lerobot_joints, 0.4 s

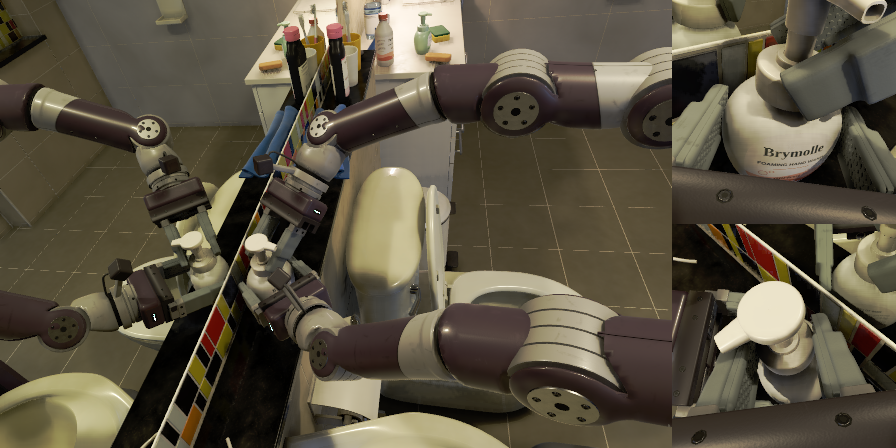R joints 6 81 -4 37 61 53 85, 742 -108 106, 46 65 -60, 82 -58 0, 43. L joints -15 87 9 32 124 37 41, 743 -104 58, 68 -69 -23, -71 -70 -1, 82. Torso joints 840. Camera 484 322 616, 21 -69 -69, -98 -17 -13
{"right_j1.pos": 6.4, "right_j2.pos": 81.2, "right_j3.pos": -4.4, "right_j4.pos": 37.4, "right_j5.pos": 61.1, "right_j6.pos": 53.3, "right_j7.pos": 85.2, "right_grip.pos": 45, "left_j1.pos": -14.6, "left_j2.pos": 86.7, "left_j3.pos": 9.5, "left_j4.pos": 32.0, "left_j5.pos": 124.1, "left_j6.pos": 37.0, "left_j7.pos": 41.0, "left_grip.pos": 87, "t1.pos": 840.2}

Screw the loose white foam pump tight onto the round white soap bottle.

{"right_j1.pos": 3.3, "right_j2.pos": 66.5, "right_j3.pos": 5.8, "right_j4.pos": 54.4, "right_j5.pos": 77.2, "right_j6.pos": 33.8, "right_j7.pos": 76.8, "right_grip.pos": 39, "left_j1.pos": -14.6, "left_j2.pos": 87.5, "left_j3.pos": 8.6, "left_j4.pos": 31.8, "left_j5.pos": 123.2, "left_j6.pos": 36.7, "left_j7.pos": 42.5, "left_grip.pos": 57, "t1.pos": 839.9}
